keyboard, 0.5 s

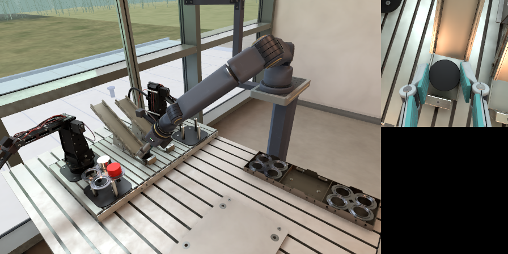R -189 500 695, -57 77 29, 45 0 89, 39. Camera 571, -3 51 86, 100 5 0

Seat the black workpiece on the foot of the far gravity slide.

> f5 z23
